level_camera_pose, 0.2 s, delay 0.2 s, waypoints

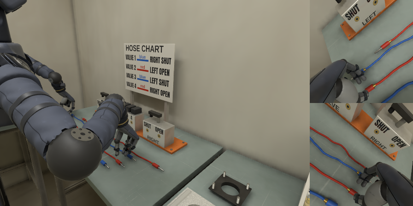R -131 420 628, -26 93 -24, 67 36 65, 22, tips 15 28 124, 23 65 125, 6 65 126, -10 41 62, -22 41 55. L -571 419 1077, -26 93 -25, -66 -36 -65, 21, tips 14 -29 124, 24 -64 125, 6 -65 125, -10 -40 60, -22 -40 55. Base. Camera 465, 0 31 95, 100 -1 0
R467605407474593476567536565022t500500500i500500500m500500500r500500500l500500500 L357605519474593475434464435021t500500500i500500500m500500500r500500500l500500500 B500500500

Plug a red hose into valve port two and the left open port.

R478594421494599491562511578022m500499500r500500503l501498503 L374599522489598483419482444020t499500500i500499501m501500500r500500503l500500502
